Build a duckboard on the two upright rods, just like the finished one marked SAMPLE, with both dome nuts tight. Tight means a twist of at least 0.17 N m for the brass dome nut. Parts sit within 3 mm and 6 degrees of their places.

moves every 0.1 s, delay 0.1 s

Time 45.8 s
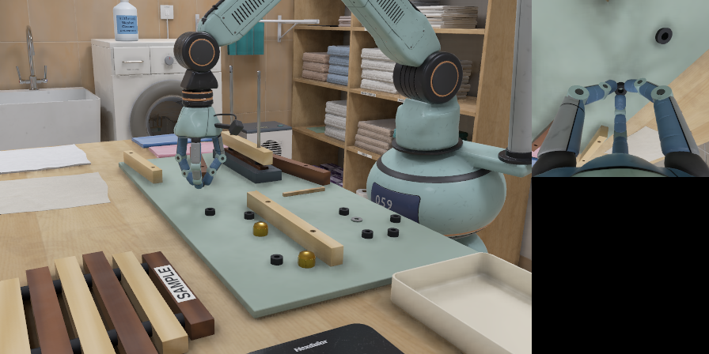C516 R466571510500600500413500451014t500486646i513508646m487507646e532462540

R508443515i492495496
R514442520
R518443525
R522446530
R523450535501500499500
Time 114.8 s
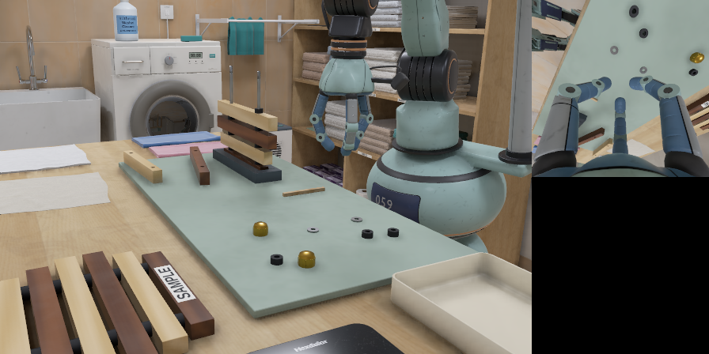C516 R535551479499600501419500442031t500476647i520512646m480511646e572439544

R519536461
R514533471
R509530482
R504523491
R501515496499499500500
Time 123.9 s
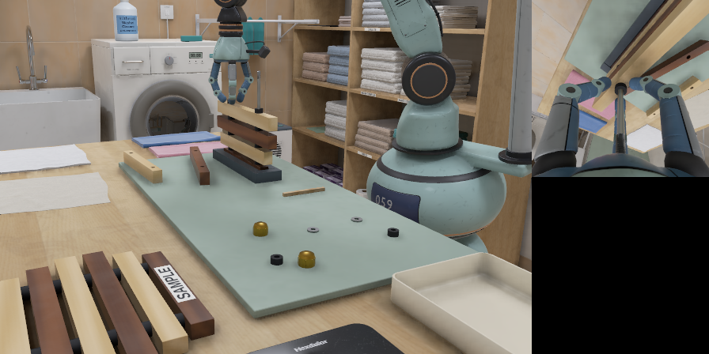C516 R478543590500600500420500440031t500476647i520512646m480511646e553442570

R500453500
R500446498t500494500i506503501m495504501
R495455493500502500500
R488471486500503500500
R476495474500506499500i502501500m498501500
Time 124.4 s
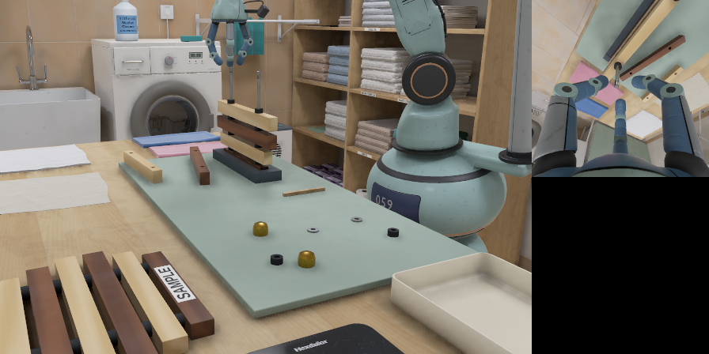C516 R476518588499600500419499442041t500471647i524514647m476514647e559439568

R467517465500510499500
R466537464500512500500
R472549469499513501500
R480557477499514501500
R486560484499514501500
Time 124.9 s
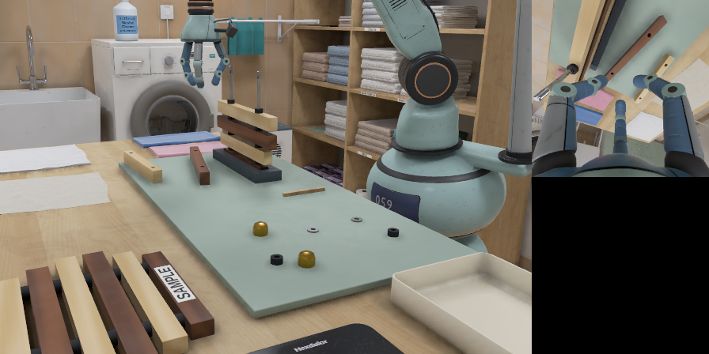C516 R461534571500600500409501459043t500470647i525515647m475515647e546446566

R491561489500513501500
R495557494500511501500
R498548497500507501500
R500536500499504501500
R500525500
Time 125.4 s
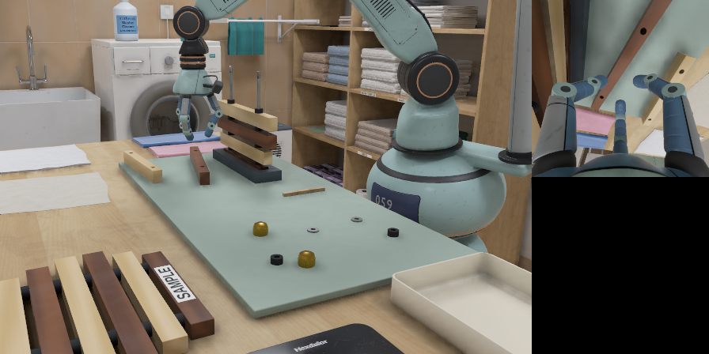C516 R457563567500600500403500477043t500470647i526515647m475515647e533456564

R500515500500501500500
R500507500
R500502500
hold
hold
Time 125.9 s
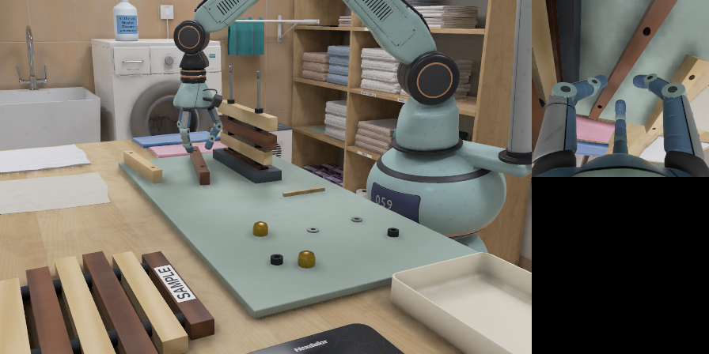C516 R457569567500600500402500478043t500470647i525515647m475515647e530458564

hold
R500510500
R501520500
R500523500
R499520500
R500515500
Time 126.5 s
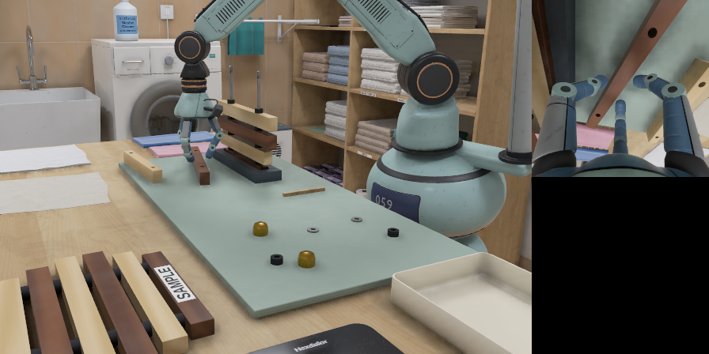C516 R457575567500600500402500478043t500470647i525515647m475515647e527461564

R501508500
R501503500
hold
hold
Rt500506500i495497500m505497500
hold
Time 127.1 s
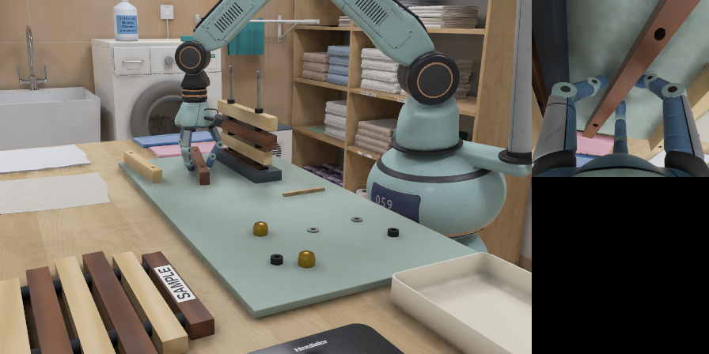C516 R457580567500600500402500478043t500470647i525515647m475515647e525463564

Rt500506500i495497500
Rt500506500i495497500m505497500
Rt500507497i492495496m508495496
Rt500519490i477486486m523486486
Rt500529482i468480474m532480474
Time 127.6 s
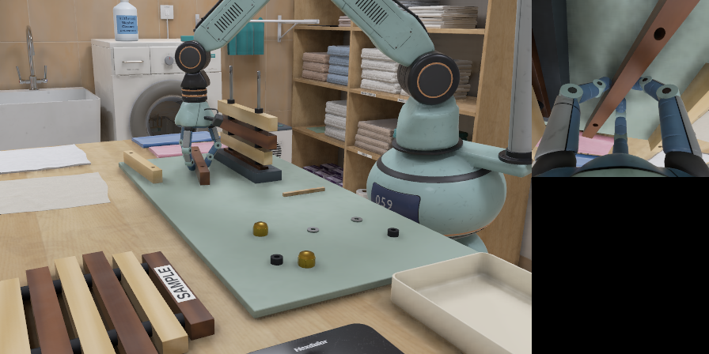C516 R457580567500600500402500478028t500477647i519512647m482512647e525463564

Ri476482481m524482481
Rt500530483i487482489m513482489
Rt500527485i488481489m511481490
Ri489480489m510480490
R500498500t500526486i492481491m507481491
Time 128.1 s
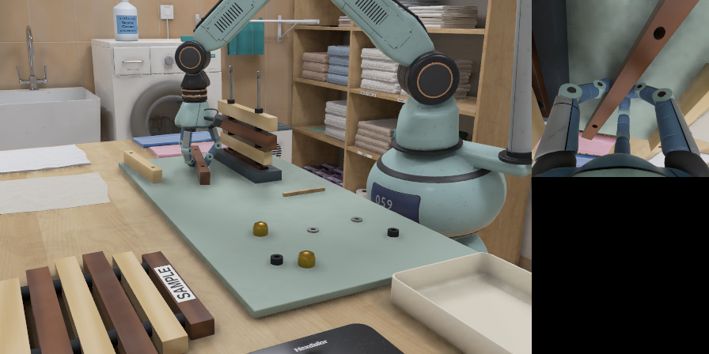C516 R457580567500600500402500478014t500479646i506510641m495510641e525463564

R499490500t500524487i495481492m505481492
R499479500t500524488i497482494m503482494
R500468500500498500500t500523488i499483495m500483495
R502460501500497500500i500483495m499483496
R504453502500497499500t500523489i502484497m498484497
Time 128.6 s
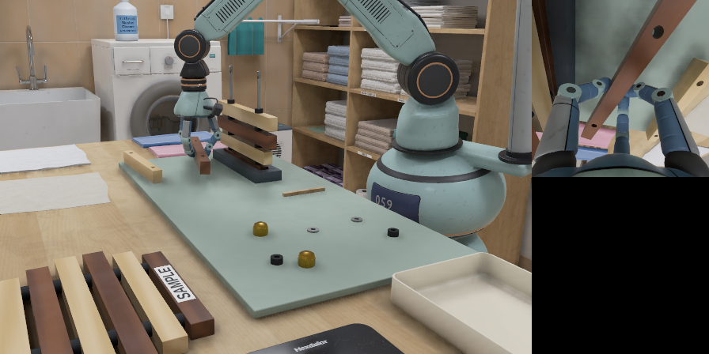C516 R457571567500600500403500477014t500477646i506509642m494509642e529459564

R507448501501496498500t500523489i503484497m496484498
R510446501501494498500i504484497
R512447501501494498500t500522489i504485497m495485498
R516448502501494498500i505486498m495486498
R521451503501493497500t500521490i505487499m494487499
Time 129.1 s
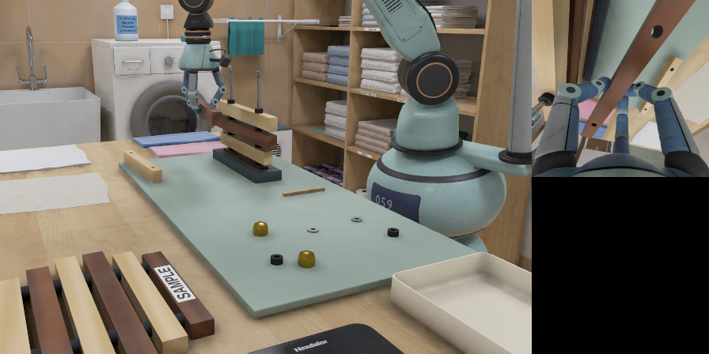C516 R462544568502600501405502469014t500476647i507508642m493508642e541449564

R525453504500493497500
R528456504500494498500
R531460505501495498500
R533467505501496498500t500520490i504488498m495488498
R528483504500497498500t500520491m495489499
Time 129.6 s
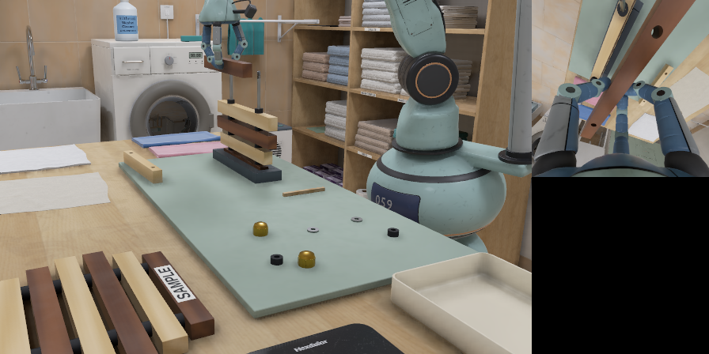C516 R476519570504600503409505458015t500476647i508508643m492508643e558440564

R520497504i505489499
R510506502t500519492i492492493m508492493
R503509500
hold
R499502500t500520491i492489493m508489493
